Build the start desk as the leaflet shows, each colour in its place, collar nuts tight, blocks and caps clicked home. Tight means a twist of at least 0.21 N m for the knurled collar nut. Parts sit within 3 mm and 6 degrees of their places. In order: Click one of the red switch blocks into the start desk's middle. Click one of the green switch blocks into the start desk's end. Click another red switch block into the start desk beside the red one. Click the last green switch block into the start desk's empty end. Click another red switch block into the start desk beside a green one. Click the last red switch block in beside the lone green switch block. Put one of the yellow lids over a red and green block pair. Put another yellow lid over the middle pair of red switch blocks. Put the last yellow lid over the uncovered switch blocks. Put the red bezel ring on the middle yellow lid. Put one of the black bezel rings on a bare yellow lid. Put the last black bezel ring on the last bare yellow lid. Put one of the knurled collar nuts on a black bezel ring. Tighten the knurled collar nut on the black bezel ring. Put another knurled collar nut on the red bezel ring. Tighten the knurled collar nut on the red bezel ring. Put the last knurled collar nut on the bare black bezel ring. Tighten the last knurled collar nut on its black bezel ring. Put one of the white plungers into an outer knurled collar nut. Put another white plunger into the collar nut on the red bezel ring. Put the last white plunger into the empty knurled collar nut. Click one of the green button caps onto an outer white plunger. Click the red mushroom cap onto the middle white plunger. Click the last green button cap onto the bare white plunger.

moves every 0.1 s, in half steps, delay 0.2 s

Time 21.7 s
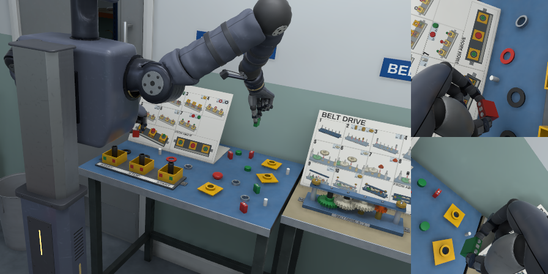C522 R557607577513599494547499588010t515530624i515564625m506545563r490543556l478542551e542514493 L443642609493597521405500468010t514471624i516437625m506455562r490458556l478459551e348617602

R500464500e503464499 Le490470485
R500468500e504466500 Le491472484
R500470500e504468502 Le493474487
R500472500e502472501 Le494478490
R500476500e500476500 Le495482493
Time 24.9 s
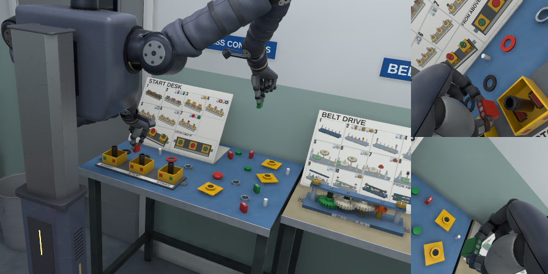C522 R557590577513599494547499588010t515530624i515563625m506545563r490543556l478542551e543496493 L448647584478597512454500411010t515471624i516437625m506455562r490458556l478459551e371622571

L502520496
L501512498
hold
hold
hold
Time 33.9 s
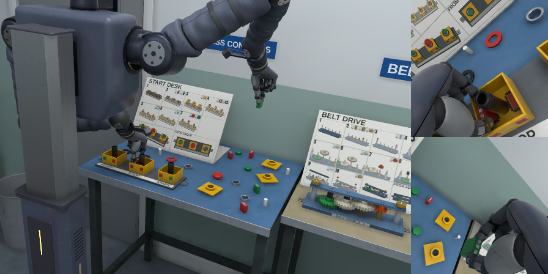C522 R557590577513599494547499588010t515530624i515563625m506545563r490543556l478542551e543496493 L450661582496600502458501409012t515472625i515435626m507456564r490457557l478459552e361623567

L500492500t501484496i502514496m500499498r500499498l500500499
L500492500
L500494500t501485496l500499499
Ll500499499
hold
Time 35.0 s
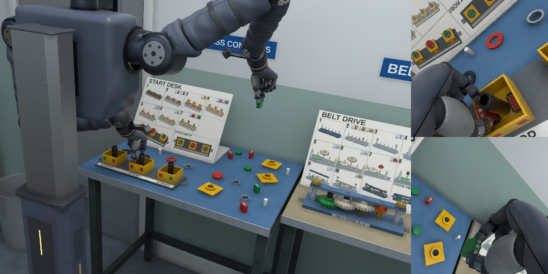C522 R557590577513599494547499588010t515530624i515563625m506545563r490543556l478542551e543496493 L450660582497600502458501409011t515471624i515436625m507455563r490457556l478458551e361623566

L499506502
hold
hold
L500502500
hold
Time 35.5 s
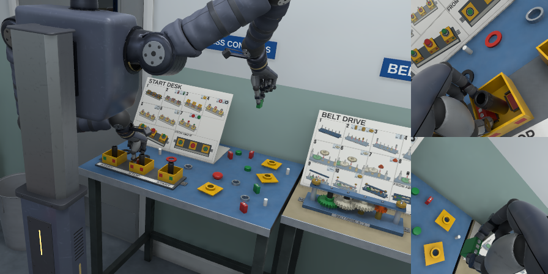C522 R557590577513599494547499588010t515530624i515563625m506545563r490543556l478542551e543496493 L450661582496600502458501409011t515471624i515436625m507455563r490457556l478458551e361623566

Lt501489497i502511497r500500499
L500500500t500496499i500504499r500500499
L500498500t500501500i500499500r500500501
L500492500t500502500i500498500r500500501
L500488500t500502500i500497500
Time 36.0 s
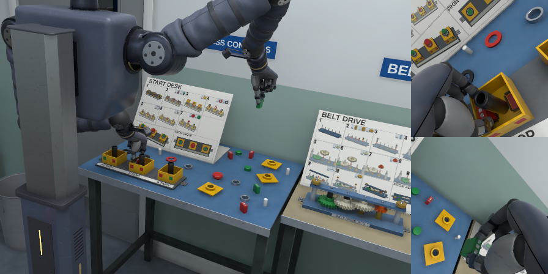C522 R557590577513599494547499588010t515530624i515563625m506545563r490543556l478542551e543496493 L450661582496600502459501409012t515472625i515435625m507455563r490457556l478458551e361623566

L498484499
L496486498t500501500i500499500m500500501
L498492499m500501505r500502503l500502503
Lm500502507r500502504l500501503
Lm499501507r500503504l501502505
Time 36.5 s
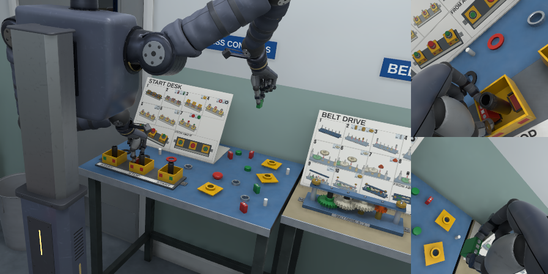C522 R557590577513599494547499588010t515530624i515563625m506545563r490543556l478542551e543496493 L449658582497600502458501409016t515474625i515432626m507455564r490457557l478458551e361623566

Lm500501504r500501506l501500503
Lm500500502l500500503
L500504500m500500502l500500502
L499510502
L499512502m500499502r500500501l500500501
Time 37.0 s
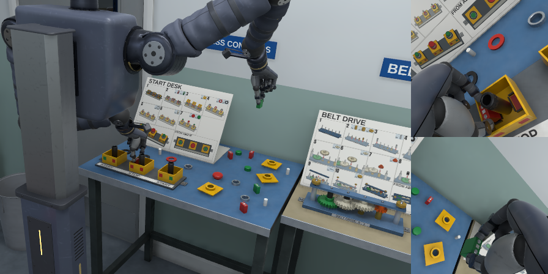C522 R557590577513599494547499588010t515530624i515563625m506545563r490543556l478542551e543496493 L449658582496600502458501409015t515475625i515432626m507457572r490460564l478460557e361623566

L499510502l500500501
L499506502
Ll501501501
hold
hold
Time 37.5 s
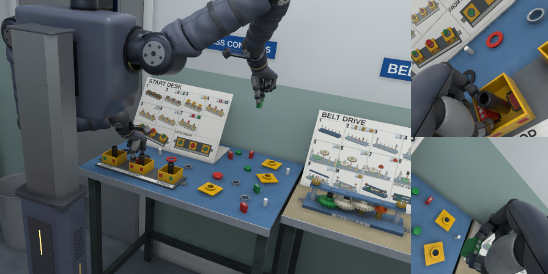C522 R557590577513599494547499588010t515530624i515563625m506545563r490543556l478542551e543496493 L449660582496600502458501409015t515475625i515433625m507456574r490460566l478460559e360623566

Lt501494500i500505500
hold
Lt500497500i500505500
Lt500495499i500504499
Rt503536484 Lt501488497i502511497m500500497r500499498l500500498
Lt502482494i503516494r500500497
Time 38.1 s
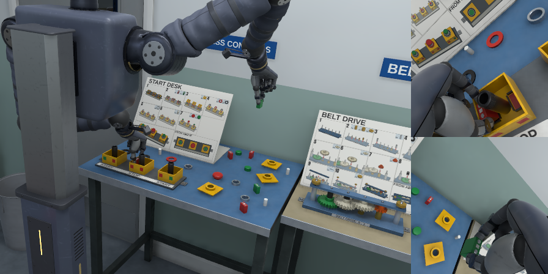C522 R557590577513599494547499588010t515530624i515563625m506545563r490543556l478542551e543496493 L449660582496600502458501409012t515473625i515435626m507456574r490460566l479461559e360623566

Lt502482494i503517494m500500497r500500497l501500497
Lt501481494i502518494m500500497r500500497
Lm500500497r500500497l501499498
Lm500500497r500500497l500500498
Lm500500497r500500497l500500498
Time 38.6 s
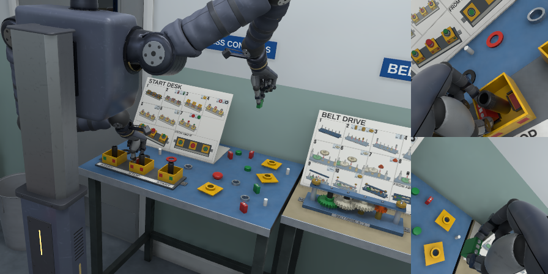C522 R557590577513599494547499588010t514530624i515563625m506545563r490543556l478542551e543496493 L449660582496600502458501409010t515471624i516436625m507456570r490460563l479461556e360623566

hold
L500498500m500500497r500499497l500499498
L501496498503500504500
L504496497509500514500m500500497l500499498
L505500496512500520500m500499498r499499499e540502505
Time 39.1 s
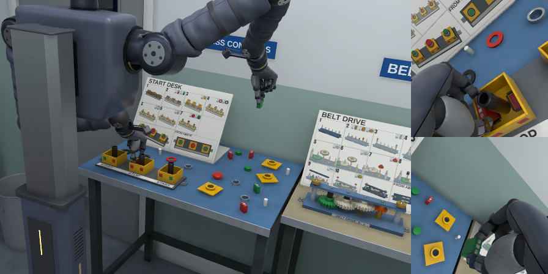C522 R557590577513599494547499588010t514530624i515563625m506545563r490543556l478542551e543496493 L449660582496600502458501409010t514471624i515436625m507456566r491460559l479460553e360623566

L507502495513500523500
L505502498511500517500
L501500498504500509500r500499499l500499499
L498500499501500503500
hold
